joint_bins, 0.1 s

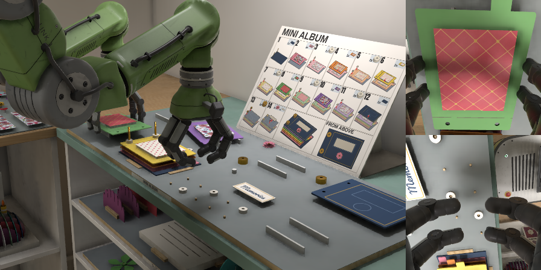R joints -15 -39 54 93 129 135 -28, 345 -128 888, 0 0 -100, -99 14 0, 24, tips 18 -20 131, 18 20 131, -18 19 131, -18 -19 130. L joints 19 -12 23 94 50 -135 -148, 401 306 845, 0 0 -100, 100 2 0, 105, tips 18 61 148, 18 -59 147, -18 -59 148, -18 61 148. Torso joints 784. Base. Camera -225 -936 1277, 55 77 -32, 81 -58 1

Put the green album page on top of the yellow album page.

128 128 128 128 128 128 128 49 128 128 128 128 128 128 128 128 128 128 128 128 128 127 132 128 134 121 133 181 128 128 128 128 128 128 128 128 128 128 128 128 128 128 128 128
